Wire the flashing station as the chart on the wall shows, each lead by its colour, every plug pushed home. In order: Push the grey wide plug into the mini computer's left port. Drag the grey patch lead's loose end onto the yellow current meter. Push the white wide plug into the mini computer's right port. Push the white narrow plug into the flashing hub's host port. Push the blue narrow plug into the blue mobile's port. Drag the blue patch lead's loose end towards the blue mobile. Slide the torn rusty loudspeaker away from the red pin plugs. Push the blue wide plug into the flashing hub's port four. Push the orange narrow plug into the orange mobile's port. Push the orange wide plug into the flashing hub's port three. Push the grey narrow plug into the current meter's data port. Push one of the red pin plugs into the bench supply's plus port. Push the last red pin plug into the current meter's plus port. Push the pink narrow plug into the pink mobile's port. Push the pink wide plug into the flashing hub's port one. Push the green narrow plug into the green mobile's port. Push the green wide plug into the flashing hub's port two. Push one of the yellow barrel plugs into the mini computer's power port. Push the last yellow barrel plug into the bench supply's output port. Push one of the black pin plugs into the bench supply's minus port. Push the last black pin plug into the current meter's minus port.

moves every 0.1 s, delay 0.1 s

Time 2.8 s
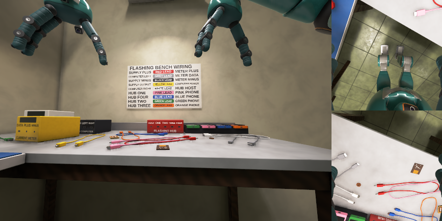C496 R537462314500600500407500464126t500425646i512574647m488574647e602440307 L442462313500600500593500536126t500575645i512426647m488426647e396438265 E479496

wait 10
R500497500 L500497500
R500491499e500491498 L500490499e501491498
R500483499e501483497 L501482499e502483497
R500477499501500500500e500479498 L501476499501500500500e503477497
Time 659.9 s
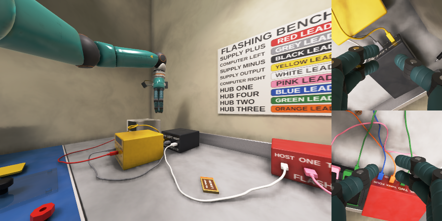C500 R592491268500600500409500541021t500481646i512519647m488519647e621448202 L493497382500600501499499600019t500519645i512482646m488482646e436453335 E536500

L470501495500495500500 B506501478
L470500494500495500500 B506501478
L469500493500495500500 B506500477
L468500492500495500500 B507500476
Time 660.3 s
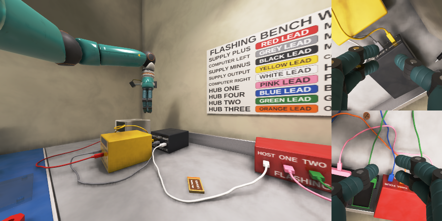C500 R591493270500600500408500540021t500481646i512519647m488519647e621449204 L479498381500600501491499600019t500519645i512482646m488482646e423454332 E536500

L468500492499496500500 B507501476
L468500492499496500500 B506501476
L467500491500495500500 B506501476
L467499489500495500500 B507501476
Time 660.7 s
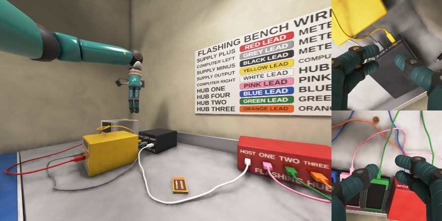C500 R591494269500600500409500541021t500481646i512519647m488519647e621450203 L465499377500600501485500599019t500519645i512482646m488482646e411454326 E536500

L469500489500495500500 B507500476
L469501489499495500500 B507500476
L470500488499495501500 B506501477
L470499488500495500500 B506501477
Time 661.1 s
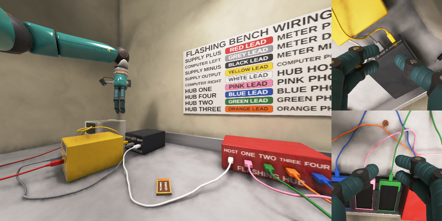C501 R591493270500600500409500542021t500481646i512519647m488519647e620450204 L451499374500600500478500597019t500519645i512482646m488482646e400452321 E536500

L470500488500496500500 B506501477
L472500488500496500500 B506501477
L475500488500496500500 B506500479
L474500487499496500500 B506500479
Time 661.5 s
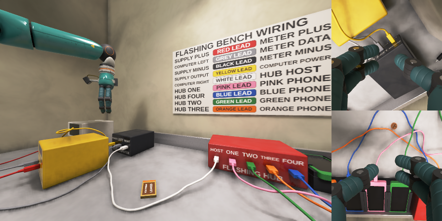C499 R592490270500600500409500541021t500481646i512519647m488519647e621447204 L439495367500600501470499595019t500519645i512482646m488482646e392447309 E536500

L476500487499496500500 B505501480
L477500489500496500500e487501482 B505501481
L478500489500496500500 B505501483
L480500489500496500500 B504500484
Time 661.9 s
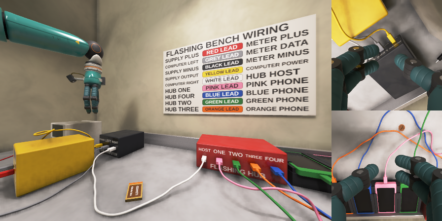C499 R591491269500600500409500541021t500481646i512519647m488519647e620448202 L427497362500600501465500594019t500519645i512482646m488482646e385447300 E536500

L482500489500497501500 B504500485
L484500490500498500500 B504500486
L486500492500498500500 B503501488
L487500493500498500500 B503501489
